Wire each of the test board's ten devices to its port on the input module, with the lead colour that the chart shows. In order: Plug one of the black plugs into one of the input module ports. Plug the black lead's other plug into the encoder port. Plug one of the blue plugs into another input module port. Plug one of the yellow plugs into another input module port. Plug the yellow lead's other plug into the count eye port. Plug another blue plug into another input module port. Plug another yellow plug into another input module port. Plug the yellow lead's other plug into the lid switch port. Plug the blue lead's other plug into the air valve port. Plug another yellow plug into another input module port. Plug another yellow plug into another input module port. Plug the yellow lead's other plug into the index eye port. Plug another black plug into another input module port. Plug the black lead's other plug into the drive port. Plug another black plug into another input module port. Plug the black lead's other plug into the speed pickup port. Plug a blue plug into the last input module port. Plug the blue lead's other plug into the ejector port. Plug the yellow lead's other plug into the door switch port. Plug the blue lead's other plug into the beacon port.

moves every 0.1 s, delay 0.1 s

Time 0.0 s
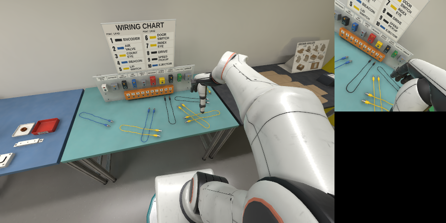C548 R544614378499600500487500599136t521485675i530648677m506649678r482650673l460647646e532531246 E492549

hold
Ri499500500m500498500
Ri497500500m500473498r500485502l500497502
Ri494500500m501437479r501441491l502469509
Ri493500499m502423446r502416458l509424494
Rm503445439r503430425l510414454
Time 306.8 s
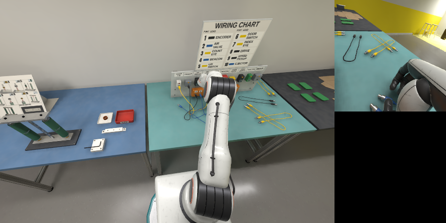C548 R611679429526593528573500431013t525542654i525591656m509562605r486557594l470555585e550570342 E492549

R501504497
R502503497
R503501496
R503500495500502500500
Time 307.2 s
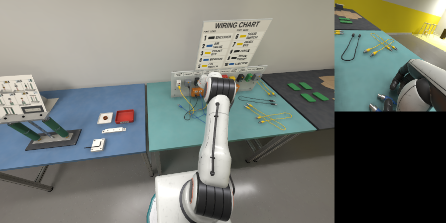C548 R612681428526593528572500431013t525542654i525591656m509562605r486557594l470555585e550571342 E492549

R503501495500507500500
R503502495500511500500
R503501496500513500500
R503500496500512500500
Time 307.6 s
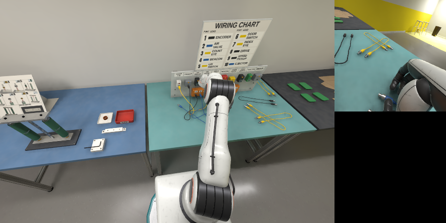C548 R614681426530593524561500421013t525542654i525591656m509562605r486557594l470555585e552575345 E492549

R503501496500507500500
R504501496
hold
hold
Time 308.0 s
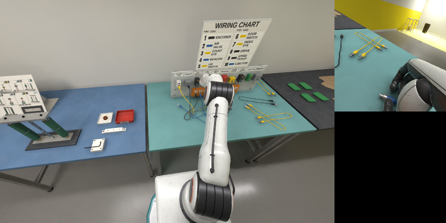C548 R615682425531593522556500417013t525542654i525591656m509562605r486557594l470555585e553578345 E492549

hold
hold
hold
hold
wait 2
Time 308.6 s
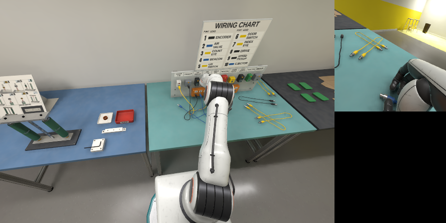C548 R615682425531593522556500417013t525542654i525591656m509562605r486557594l470555585e553578345 E492549

R500499499500501500500
R499499499
R498499499500502500500
R497499498500504499500
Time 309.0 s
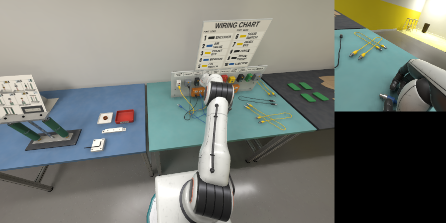C548 R615682425531593521555500416013t525542654i525591656m509562605r486557594l470555585e553578346 E492549

R496499498500505499500
R497499499500504500500
R498500499500503500500
R499502498500502500500
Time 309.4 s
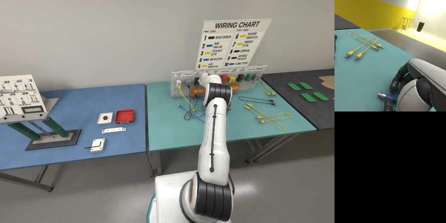C548 R613682424533592519549500413013t525542654i525591656m509562605r486557594l470555585e552581347 E492549

R499502499500501500500
R499502500
R499503500t499500500
R500502499
